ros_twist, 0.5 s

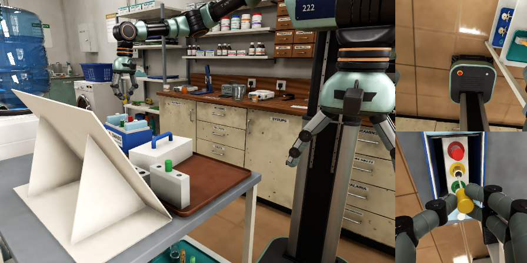R 414 -648 1059, 8 -1 -100, 98 -20 8, 6, tips 0 -11 145, 12 12 146, -12 11 146. L 619 131 1037, 0 0 -100, 0 -100 0, 126, tips 0 75 145, 12 -74 147, -12 -74 147. Base. Camera 1034 164 1201, -77 -57 -28, -60 80 0

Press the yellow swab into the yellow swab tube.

right_twist: {linear: {x: -0.004, y: 0.001, z: -0.089}, angular: {x: 0.00, y: -0.01, z: 0.00}}
right_gripper: {position: 0.000}
right_thumb: {thumb_x: 0.000, thumb_y: 0.000, thumb_z: 0.000}
right_index: {index_x: 0.000, index_y: 0.000, index_z: 0.000}
right_middle: {middle_x: 0.000, middle_y: 0.000, middle_z: 0.000}
left_twist: {linear: {x: 0.000, y: 0.000, z: 0.000}, angular: {x: 0.00, y: 0.00, z: 0.00}}
left_gripper: {position: 0.126}
left_thumb: {thumb_x: 0.000, thumb_y: 0.000, thumb_z: 0.000}
left_index: {index_x: 0.000, index_y: 0.000, index_z: 0.000}
left_middle: {middle_x: 0.000, middle_y: 0.000, middle_z: 0.000}
cmd_vel: {linear: {x: 0.000, y: 0.000}, angular: {z: 0.000}}
